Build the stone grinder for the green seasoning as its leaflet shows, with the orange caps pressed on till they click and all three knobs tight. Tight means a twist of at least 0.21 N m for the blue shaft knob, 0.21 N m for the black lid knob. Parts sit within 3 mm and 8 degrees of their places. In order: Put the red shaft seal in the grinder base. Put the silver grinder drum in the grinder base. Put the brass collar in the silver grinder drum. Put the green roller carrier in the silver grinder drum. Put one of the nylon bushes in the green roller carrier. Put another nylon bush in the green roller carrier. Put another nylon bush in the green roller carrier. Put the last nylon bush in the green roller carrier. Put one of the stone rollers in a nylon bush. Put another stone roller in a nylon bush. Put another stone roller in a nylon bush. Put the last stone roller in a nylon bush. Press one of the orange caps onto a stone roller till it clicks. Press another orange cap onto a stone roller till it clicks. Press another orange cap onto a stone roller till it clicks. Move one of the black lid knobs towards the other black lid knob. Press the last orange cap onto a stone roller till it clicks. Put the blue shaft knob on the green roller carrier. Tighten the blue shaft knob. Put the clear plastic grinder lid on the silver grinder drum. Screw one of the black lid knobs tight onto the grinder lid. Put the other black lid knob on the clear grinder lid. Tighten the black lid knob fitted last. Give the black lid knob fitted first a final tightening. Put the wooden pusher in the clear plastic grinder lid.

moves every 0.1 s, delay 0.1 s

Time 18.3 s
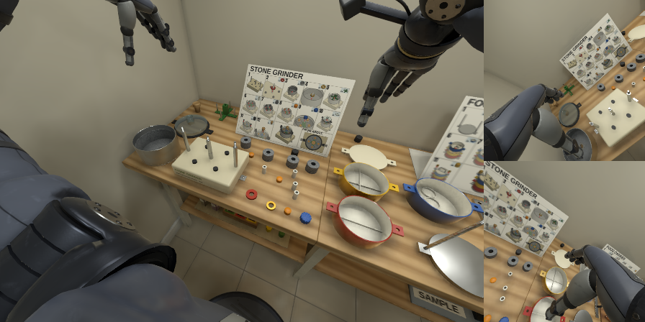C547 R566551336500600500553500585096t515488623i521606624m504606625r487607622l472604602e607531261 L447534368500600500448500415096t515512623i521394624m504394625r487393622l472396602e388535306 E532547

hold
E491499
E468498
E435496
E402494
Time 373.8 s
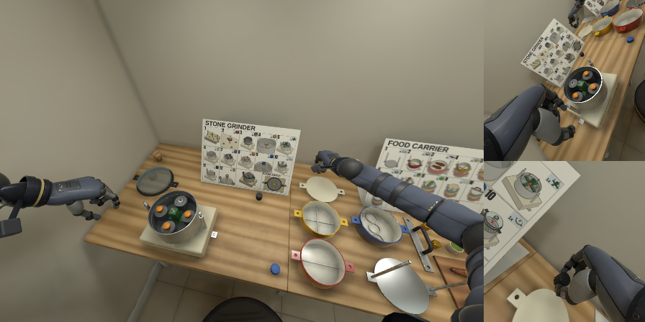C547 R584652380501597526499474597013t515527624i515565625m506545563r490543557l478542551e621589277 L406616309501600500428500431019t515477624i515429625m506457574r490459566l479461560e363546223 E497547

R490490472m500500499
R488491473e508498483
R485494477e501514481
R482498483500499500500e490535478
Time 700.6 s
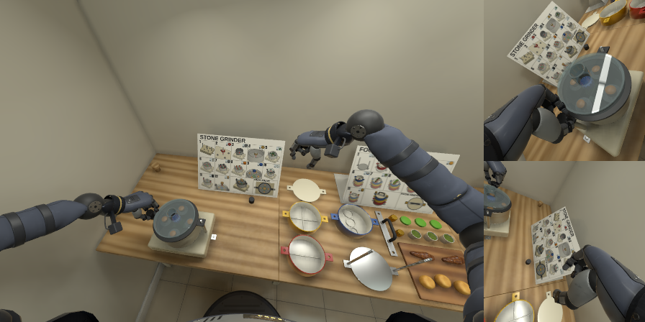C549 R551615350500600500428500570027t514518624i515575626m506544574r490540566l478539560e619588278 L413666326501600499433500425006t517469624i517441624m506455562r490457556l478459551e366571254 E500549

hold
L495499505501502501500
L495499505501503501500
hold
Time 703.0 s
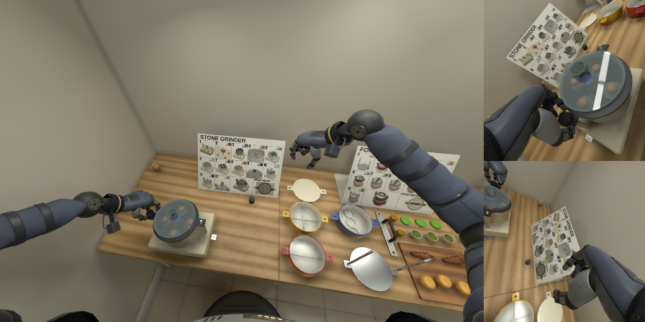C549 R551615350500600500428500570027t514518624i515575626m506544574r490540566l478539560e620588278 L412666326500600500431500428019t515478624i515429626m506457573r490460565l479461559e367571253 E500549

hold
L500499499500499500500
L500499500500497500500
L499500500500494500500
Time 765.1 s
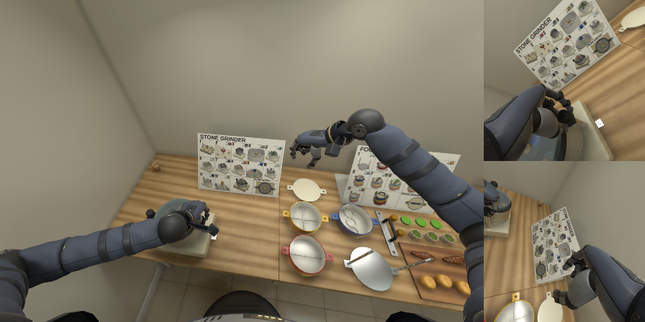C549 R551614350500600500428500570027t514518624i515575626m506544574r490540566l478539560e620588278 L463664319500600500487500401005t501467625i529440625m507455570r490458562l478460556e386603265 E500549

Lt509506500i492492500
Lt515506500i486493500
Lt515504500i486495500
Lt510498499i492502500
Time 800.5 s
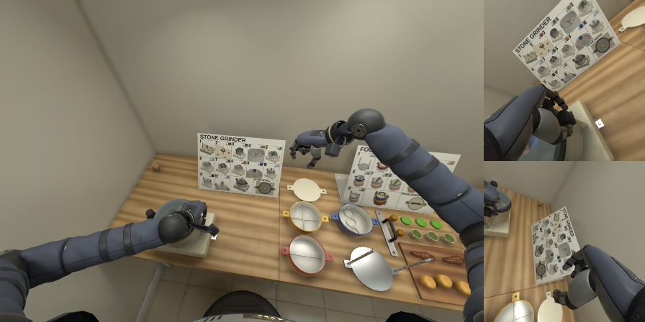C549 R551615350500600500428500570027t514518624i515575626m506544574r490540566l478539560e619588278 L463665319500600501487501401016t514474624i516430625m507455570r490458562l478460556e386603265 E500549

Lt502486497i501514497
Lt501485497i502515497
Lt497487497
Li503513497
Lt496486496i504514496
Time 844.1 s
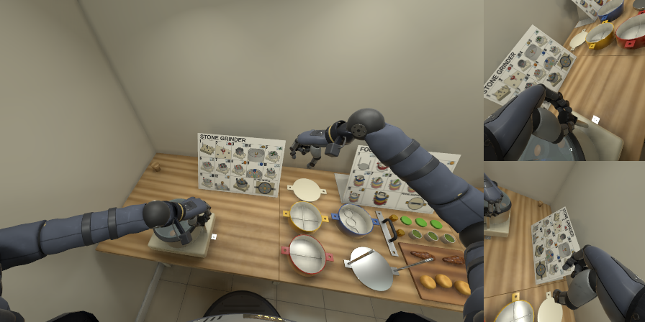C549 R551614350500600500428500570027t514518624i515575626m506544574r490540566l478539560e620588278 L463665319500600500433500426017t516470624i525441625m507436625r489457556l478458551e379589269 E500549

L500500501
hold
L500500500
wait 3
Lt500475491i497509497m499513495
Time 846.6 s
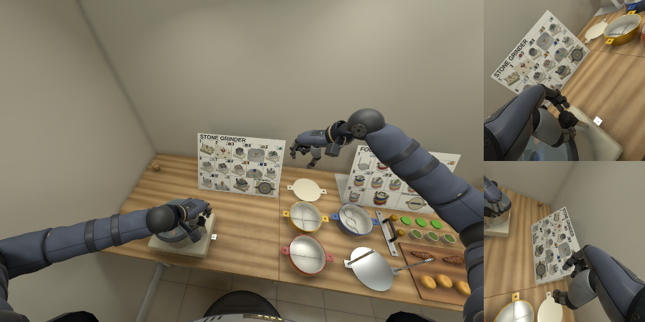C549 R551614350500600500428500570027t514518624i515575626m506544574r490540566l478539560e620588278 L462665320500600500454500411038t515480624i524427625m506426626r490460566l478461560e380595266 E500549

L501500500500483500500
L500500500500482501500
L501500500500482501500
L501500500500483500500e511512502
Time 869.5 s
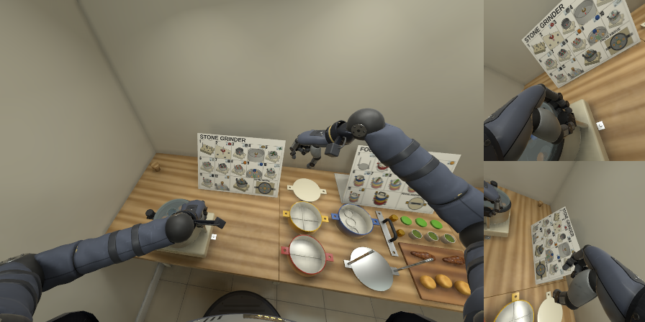C549 R551615350500600500428500570027t514518624i515575626m506544574r490540566l478539560e619588278 L463665320500600500503500400016t517471624i525443625m506437625r490459557l479459552e390607264 E500549

L499499500500507500500r500499499
L499500500500507500500t500467486i496514494r500498499
L499500500500508500500
L499500500500508500500
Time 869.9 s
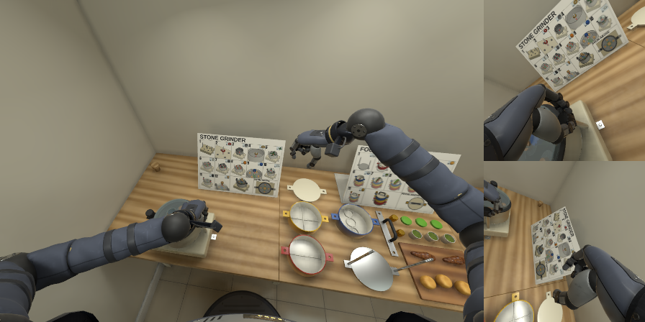C549 R551615350500600500428500570027t514518624i515575626m506544574r490540566l478539560e619588278 L463665320500600500493500400016t518471624i525443625m508437625r490458556l478458551e387605264 E500549

L499500500500508500500
L499500500500507500500
L499500500500507500500
L499500500500508500500
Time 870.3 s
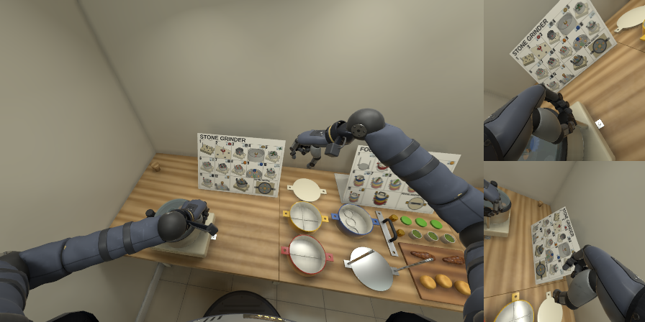C549 R551615350500600500428500570027t514518624i515575626m506544574r490540566l478539560e619588278 L463665320500600500482500402015t518471624i524443624m508437625r490457556l478458551e386603264 E500549

L499500501500508500500
L499500501500508500500t498468486i497513495m497518491e494491503
L499499501500508500500e494490503
L498500501500507500500e495492502
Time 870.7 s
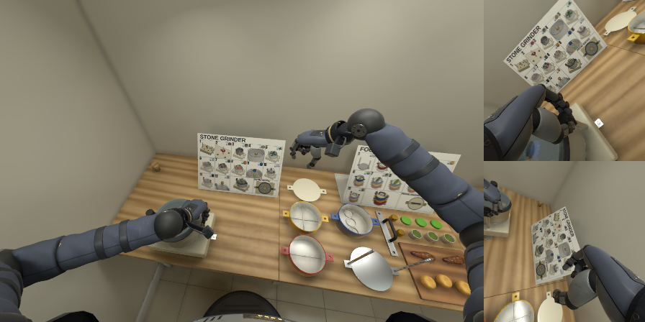C549 R551614350500600500428500570027t514518624i515575626m506544574r490540566l478539560e619588278 L463665320500600500471500404015t517471624i524444624m507437625r490457556l478458551e384600265 E500549

L497500502500507500500i497510495m501518491
L497499502500507500500
L497500502500507500500
L498500502500508500500
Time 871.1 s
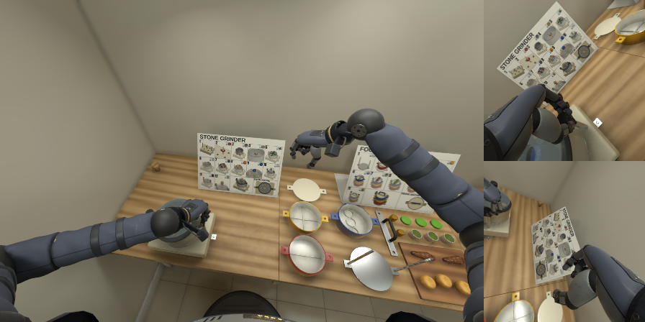C549 R551615350500600500428500570027t514518624i515575626m506544574r490540566l478539560e619588278 L463665319500600500461500408014t517470624i524445624m506437625r490457556l478458551e382598265 E500549

L498499502500508500500
L498499502501507500500t497468486
L498499502501507500500
L498499502500508500500
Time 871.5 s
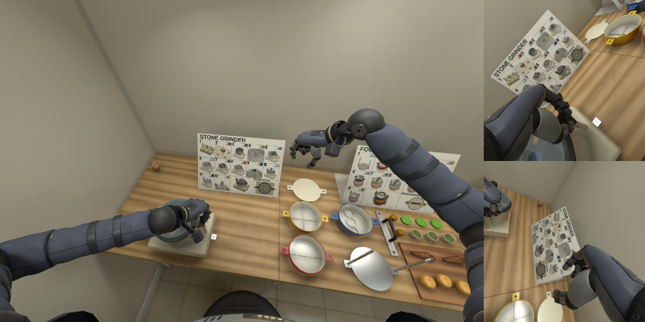C549 R551615350500600500428500570027t514518624i515575626m506544574r490540566l478539560e619588278 L463665319500600500451500413014t517470624i524445624m506437625r490457556l478458551e381595266 E500549

L498499503500508500500
L498499503500507500500
L498499503500507500500t496468486i498509496
L498499503500508500500
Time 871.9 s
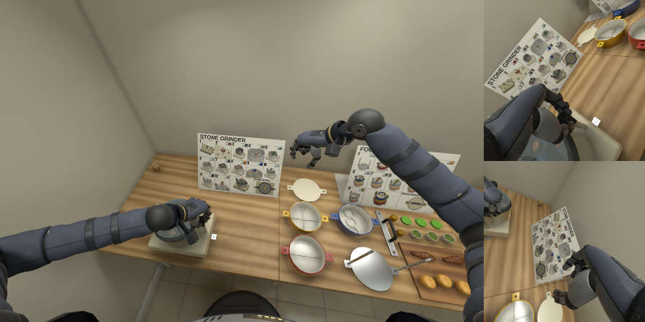C549 R551614350500600500428500570027t514518624i515575626m506544574r490540566l478539560e619588278 L463665319500600500441500419014t517470624i524445624m506437625r490457556l478458551e380593267 E500549

L498499503501508500500
L499499503501508500500
L499499503500506500500
hold
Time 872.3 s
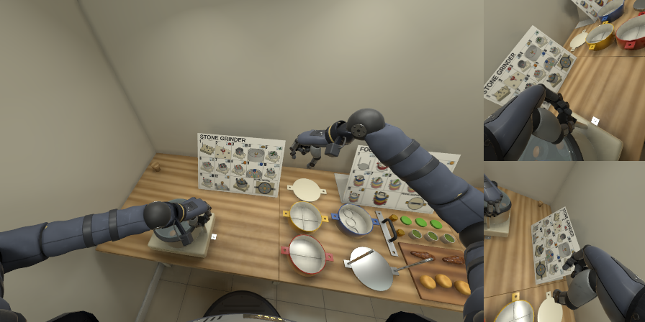C549 R551614350500600500428500570027t514518624i515575626m506544574r490540566l478539560e620588278 L463665319500600500432500427014t517470624i524445624m506437625r490457556l478458551e379590269 E500549

Lt495468486i498508497
hold
hold
L500500501500500500500
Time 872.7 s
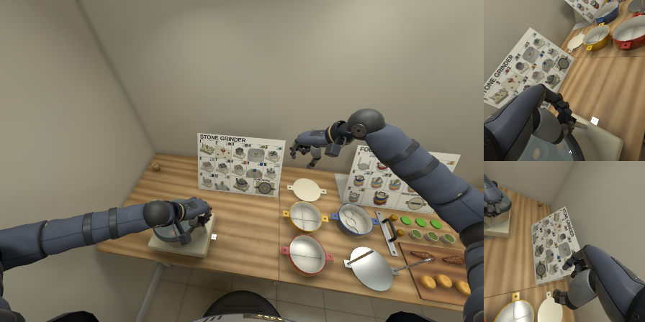C549 R551614350500600500428500570027t514518624i515575626m506544574r490540566l478539560e619588278 L463665319500600500431500428014t516470624i524445624m507437625r490457556l478458551e379590269 E500549

hold
hold
hold
Lt497480493i499504498m499512495
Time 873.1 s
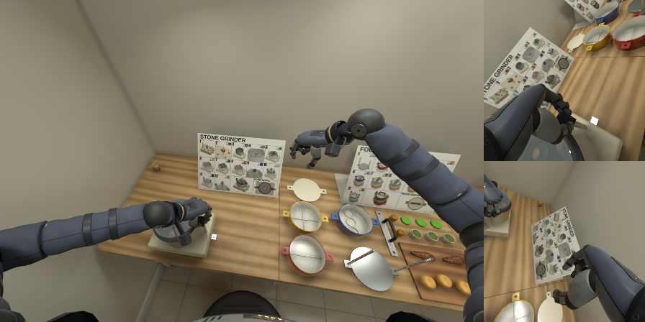C549 R551614350500600500428500570027t514518624i515575626m506544574r490540566l478539560e620588278 L464665319500600499431500428014t515470624i524446624m507436625r490457556l478458551e379590268 E500549

Lt499497499i500501500m500502499
Lt500501500i500499500m500499500
Lt500502500i500498500m500498500
Lt500502500i500496500m500497500
Lt500504500i501490501m500494500r500501501l500501501
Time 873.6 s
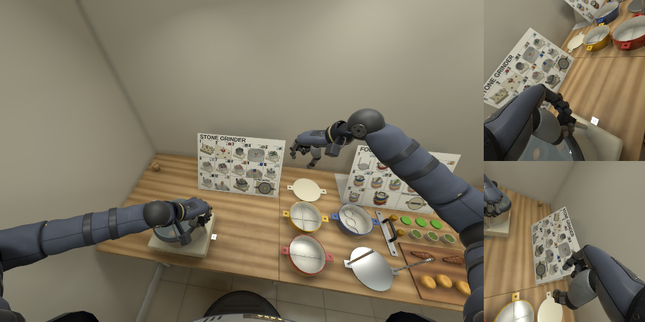C549 R551615350500600500428500570027t514518624i515575626m506544574r490540566l478539560e620588278 L464665319500600500431500428019t515473624i524444624m506435625r490457556l478458551e379590268 E500549

Lt499508500i501483501m500492500r500501502
Lt499508500i500487501m500495500r500502506l500501504
Lt499503500r500501504l501502505
Ll501501505
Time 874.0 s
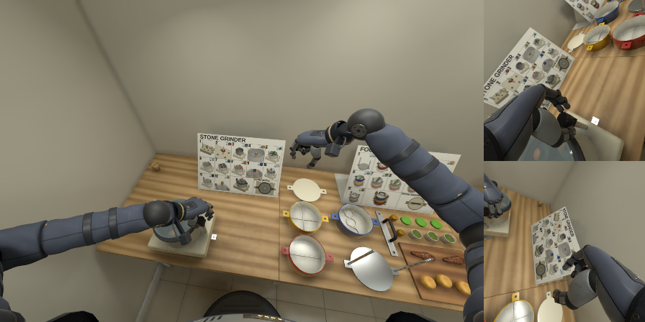C549 R551615350500600500428500570027t514518624i515575626m506544574r490540566l478539560e620588278 L463665319500600500431500428038t515480624i525428625m506427625r490459559l478459552e379590268 E500549

Lt500498500r500502503l500500503
Lr500502503l500500503
L500500500500497500500r500501503
L499500501500491501500
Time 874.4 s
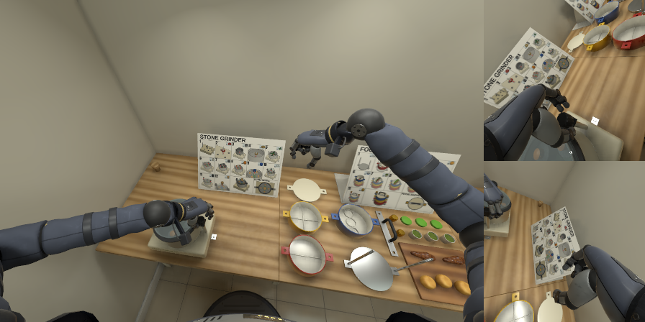C549 R551615350500600500428500570027t514518624i515575626m506544574r490540566l478539560e620588278 L463665319500600500431500428038t515480624i524427625m506427625r490461563l478460558e379590268 E500549

L499500502500485501500r500499501
L499499502501483500500r500499501
L500499501501483500500r500499501
L499500500500482500500
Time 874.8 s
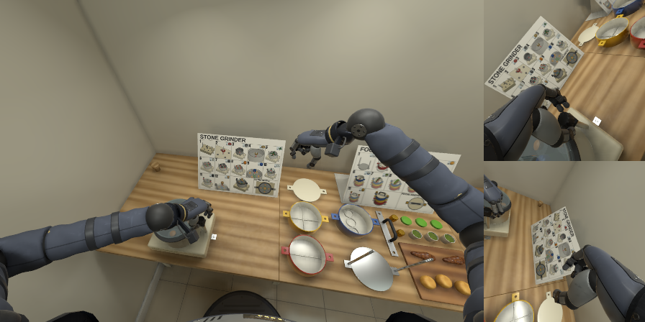C549 R551615350500600500428500570027t514518624i515575626m506544574r490540566l478539560e620588278 L463665320500600500446500416038t515480624i524427625m506427625r490460565l478461559e380594266 E500549

L500500500500482500500
L500500500500482500500
L500500500500482500500
L500500500500483501500
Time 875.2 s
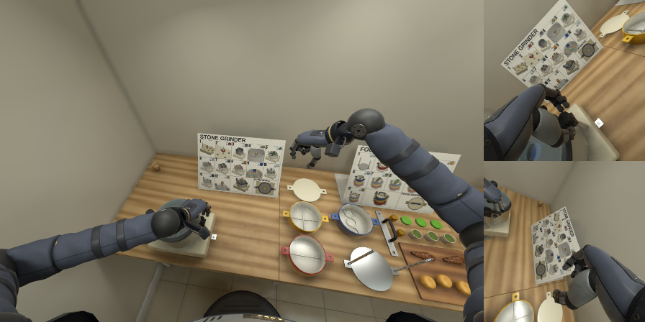C549 R551615350500600500428500570027t514518624i515575626m506544574r490540566l478539560e620588278 L463665320500600500470500404038t515480624i524427625m506427625r490460566l478461559e383600264 E500549

L500500500500483501500e511512502
L500500501500483500500
L501500501500485500500
L500500500
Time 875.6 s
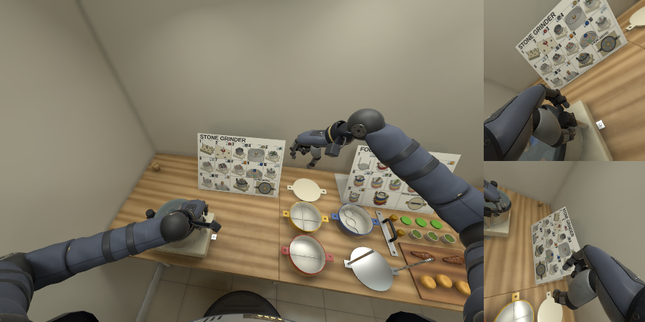C549 R551615350500600500428500570027t514518624i515575626m506544574r490540566l478539560e620588278 L463665320500600500496500400038t515480624i524427625m506427625r490460566l478461559e388606264 E500549

hold
hold
L500500499500500500500t500498500i500503500m500502500
Lt500496500i500505500m500505500
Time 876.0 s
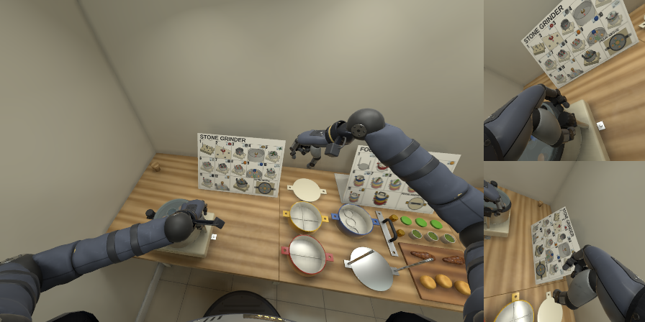C549 R551615350500600500428500570027t514518624i515575626m506544574r490540566l478539560e620588278 L463665320500600500503500400038t515480624i524427625m506427625r490460566l478461559e390607264 E500549

Lt500496500i500505500
Lt500496500i500505500m500505500
Lt500497500i500505500m500505500
Lt500497500i500505500m500505500
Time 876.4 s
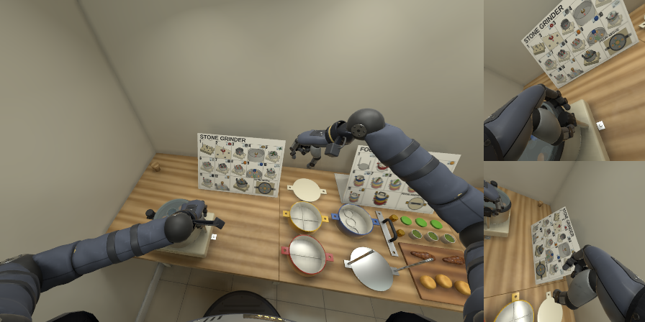C549 R551615350500600500428500570027t514518624i515575626m506544574r490540566l478539560e620588278 L463665320500600500503500400026t515475624i524434625m506434625r490460566l478461559e389608263 E500549

Lt500496500i500505500m500505500
Lt500501500i500505500m500500499
Li500505500m500500499
L500500500i500506500
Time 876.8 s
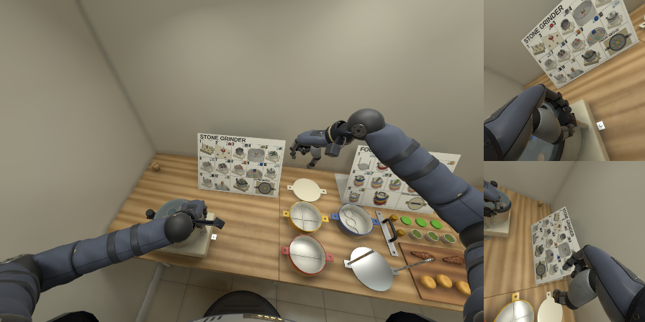C549 R551615350500600500428500570027t514518624i515575626m506544574r490540566l478539560e620588278 L463665320500600500503500400023t515475624i524439626m506435625r490460566l478461559e390608263 E500549

Lt501488498i499505498m500506499
Lt502478494i498509496m499510496r500500497l501500497
Lt502480495m499509497
Lt502478493i497510496m499511496r500500497
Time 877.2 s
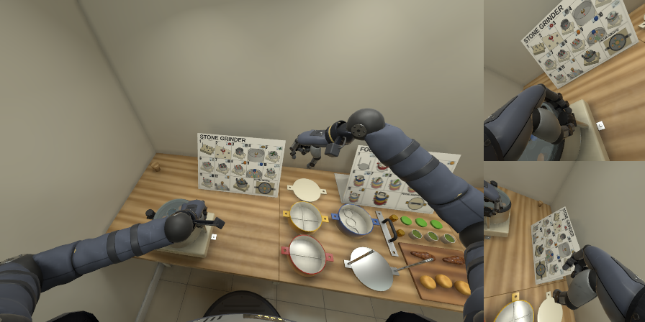C549 R551615350500600500428500570027t514518624i515575626m506544574r490540566l478539560e620588278 L463665320500600499503499400018t515472624i524442625m506437625r490460564l479461557e390608263 E500549

Lt502475491i497512495m500513495r500500497l500500498
Ll500500498
Lr500500497l500499498
Lr500500497l501499498
Ll500499498
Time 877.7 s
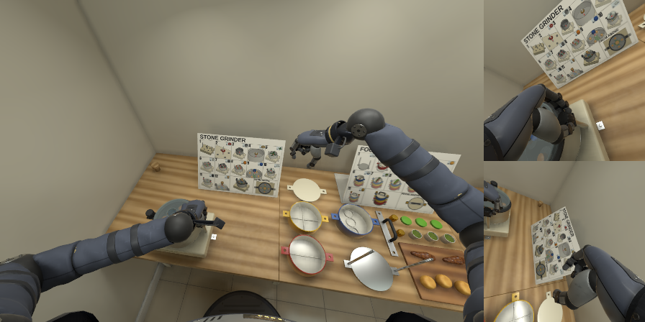C549 R551615350500600500428500570027t514518624i515575626m506544574r490540566l478539560e619588278 L463665320500600500503500400017t516472624i524442625m506437625r490460559l479460554e390608263 E500549

Lt502472489i497513494m499514493r500499498l500499498
Lt502468487i497515494m499516492
Lt503465485i497516493m499518491r500499498l500499499
L499499500500501500500r499499499l500499499
L499500500500503500500
L499500501500505500500t502466485r499499499
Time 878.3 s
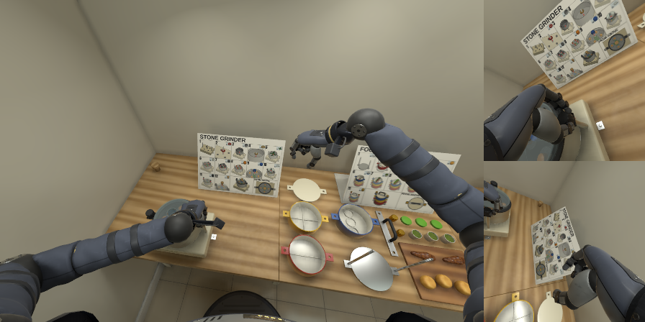C549 R551615350500600500428500570027t514518624i515575626m506544574r490540566l478539560e619588278 L463665320500600499502499400017t516471624i524442625m506437625r490458557l478458551e389607263 E500549

L499499500500505500500
L499500500501505500500
L499500501501505500500
L499500501500505500500
